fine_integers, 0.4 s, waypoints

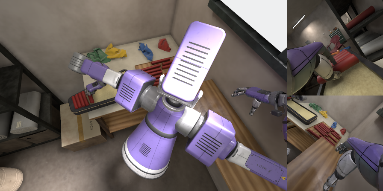R 331 -270 372, 0 0 -100, 47 88 0, 96, tips 15 -12 123, 21 106 124, 4 106 125, -13 107 122. L -27 586 90, -41 19 -89, 79 -40 -46, 11, tips 15 -29 125, 16 -65 125, 6 -45 63, -10 -43 55. Base. Camera -229 -63 1006, 41 30 -86, 60 -80 0
33061,-27041,37237,-7544,-30455,19,9600,1496,-1196,12309,2110,10565,12424,396,10619,12530,-1254,10669,12163,-2707,58584,9027,-23175,-14301,3577,1063,1542,-2903,12471,1559,-6461,12523,647,-4470,6280,-1003,-4317,5545,0,0,0

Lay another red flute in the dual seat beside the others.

33059,-27035,37240,-7545,-30455,21,9600,1493,-1193,12310,2112,10562,12425,394,10616,12531,-1256,10666,12164,-2668,58564,7938,-23203,-14526,3484,0,1654,-3877,12251,1611,-5590,12318,646,-4475,6276,-1002,-4321,5538,-25,0,0
